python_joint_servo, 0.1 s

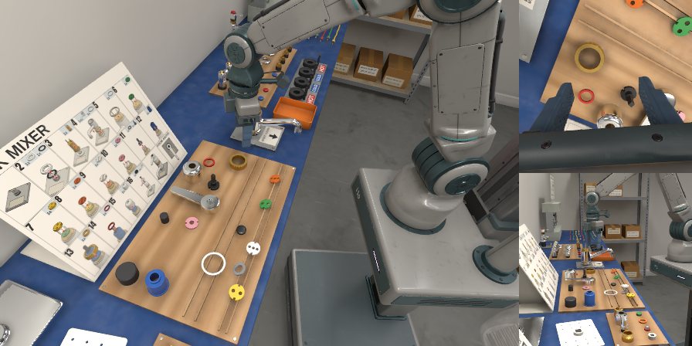R joints -5 23 -27 108 12 53 137, 504 -138 150, -2 0 -100, -26 96 0, 69. Torso joints 531. Camera 499 431 641, -6 -66 -75, -100 -1 9
arm.servo_j([-0.088, 0.405, -0.478, 1.880, 0.217, 0.926, 2.384])
arm.gripper.move(0.069)
torso.move(0.531)

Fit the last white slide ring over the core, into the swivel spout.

arm.servo_j([-0.175, 0.395, -0.435, 1.917, 0.202, 0.882, 2.392])
